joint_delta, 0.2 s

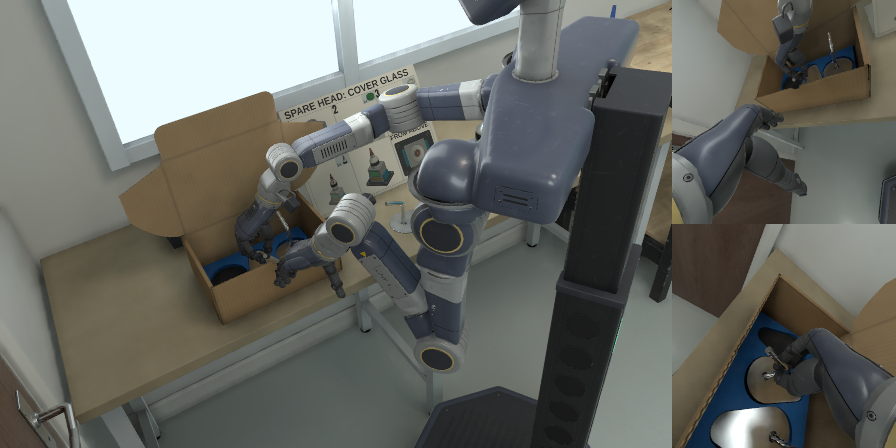R joints -4 74 -85 49 74 -50 0, 578 131 915, -4 -6 -100, 59 80 -7, 0, tips 15 38 124, 24 52 125, 6 53 125, -11 43 56, -22 42 51. L joints 6 7 4 139 6 -109 -6, 360 224 997, 0 0 -100, -100 0 0, 96, tips 15 12 123, 21 -106 124, 4 -106 125, -13 -107 122, -28 -104 102. Torso joints 626. Base. Camera -180 876 1807, 46 -64 -62, -85 -51 -11

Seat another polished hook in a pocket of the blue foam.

R503495497508492504508499t499510497i499496499m500492496r500500500l501499500 B500500500
